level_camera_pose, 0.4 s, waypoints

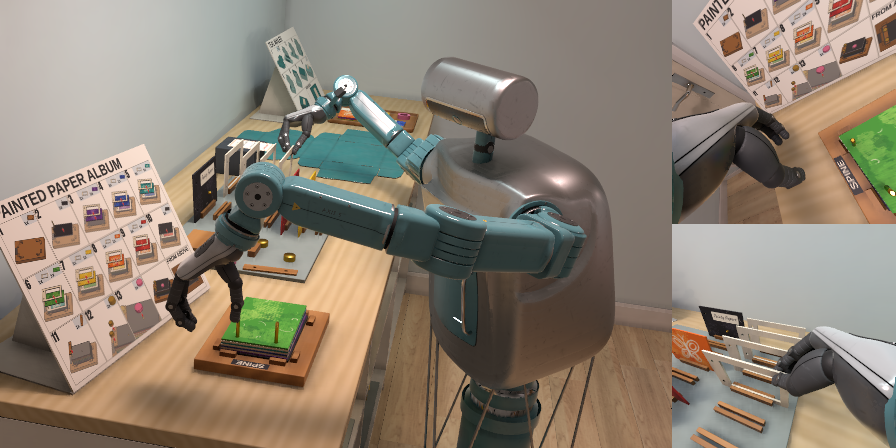R -62 606 2110, -11 77 -63, -99 0 17, 0, tips 15 41 124, 22 52 125, 6 53 124. L -135 596 1139, 20 98 0, 98 -20 1, 50, tips 15 -14 124, 21 -79 125, 4 -79 125. Base. Camera 717, 3 35 93, 100 -9 0
R485651777489577437401500517000t500500500i500500500m500500500 L466649535520598500598480501050t500500500i500500500m500500500 B500500500

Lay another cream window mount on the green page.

R484639777489577437401500517000t505535479i497474486m499488494
